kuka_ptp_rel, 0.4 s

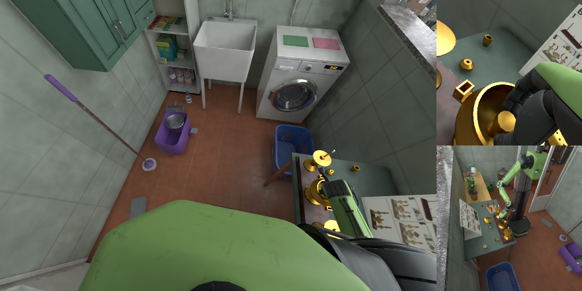R joints -18 40 101 -75 92, 344 -471 172, 5 0 -100, 26 -97 1, 34, tips 15 20 124, 21 69 126, 8 68 125, -10 42 59. Torso joints 850. Base. Camera 114 12 886, 47 9 -88, 18 -98 0

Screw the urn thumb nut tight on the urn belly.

PTP_REL {A1 -4.11, A2 2.99, A3 1.25, A4 10.22, A5 -11.87}
GRIP(31.2)
SET_thumb({thumb_x 0.0, thumb_y 1.3, thumb_z 0.0})
SET_index({index_x 1.3, index_y -0.4, index_z -0.5})
SET_middle({middle_x -2.9, middle_y 0.4, middle_z 0.0})
SET_ring({ring_x 0.0, ring_y -1.2, ring_z 4.5})
